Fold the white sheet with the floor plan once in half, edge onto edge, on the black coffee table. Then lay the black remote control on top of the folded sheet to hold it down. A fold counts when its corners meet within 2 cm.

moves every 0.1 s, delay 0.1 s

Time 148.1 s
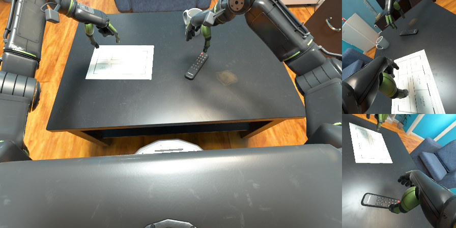C566 R524599371500600500431500572073t515502624i521591625m504591625r488591622l473591609e594573305 L434600374501600500405501470045t515495624i515412625m506457574r490460566l478461560e402574299

R505509497500491500500 L508515506500518500500
R504509497500490500500 L508522505501516500500
R504509497500491500500 L507531503501512500500
R504507497500492500500 L503531501500507500500
R503505498500495500500 L501522500
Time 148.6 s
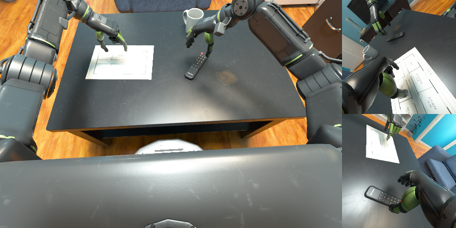C566 R526605369500600500419500559073t515502624i521591625m504591625r488591622l473591609e595575303 L438612377501600500400501499045t515495624i515412625m506457574r490460566l478461560e413571307

R501502498500497500500 L500512500
hold
hold
hold
hold
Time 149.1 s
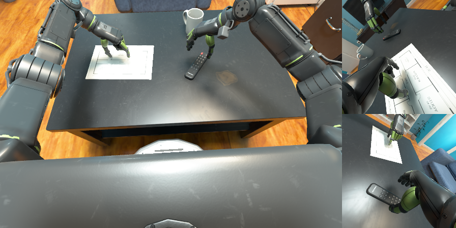C566 R527606369500600500416500554073t515502624i521591625m504591625r488591622l473591609e596576302 L438619377501600500400501501045t515495624i515412625m506457574r490460566l478461560e415572308

hold
R500498499 L500498499
hold
R500498499
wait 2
L500500498
L500503497
L500507496
